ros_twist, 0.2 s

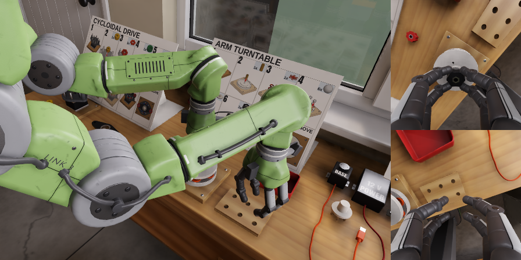R 404 -305 875, 1 0 -100, -26 -97 0, 26, tips 19 -21 147, 18 21 147, -18 21 146, -18 -21 147. L 435 -105 867, 0 1 -100, -82 -58 -1, 13, tips 18 15 146, 18 -15 146, -18 -15 146, -18 15 146. Base. Camera -8 -455 1389, 61 50 -62, 66 -75 4

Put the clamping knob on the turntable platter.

right_twist: {linear: {x: 0.000, y: 0.000, z: 0.000}, angular: {x: 0.00, y: 0.00, z: 0.00}}
right_gripper: {position: 0.026}
right_thumb: {thumb_x: 0.000, thumb_y: 0.000, thumb_z: 0.000}
right_index: {index_x: 0.000, index_y: 0.000, index_z: 0.000}
right_middle: {middle_x: 0.000, middle_y: 0.000, middle_z: 0.000}
right_ring: {ring_x: 0.000, ring_y: 0.000, ring_z: 0.000}
left_twist: {linear: {x: 0.000, y: 0.000, z: 0.000}, angular: {x: 0.00, y: 0.00, z: 0.00}}
left_gripper: {position: 0.016}
left_thumb: {thumb_x: 0.001, thumb_y: 0.013, thumb_z: 0.002}
left_index: {index_x: -0.005, index_y: -0.033, index_z: 0.007}
left_middle: {middle_x: -0.005, middle_y: -0.023, middle_z: 0.006}
left_ring: {ring_x: -0.005, ring_y: 0.027, ring_z: 0.007}
cmd_vel: {linear: {x: 0.000, y: 0.000}, angular: {z: 0.00}}
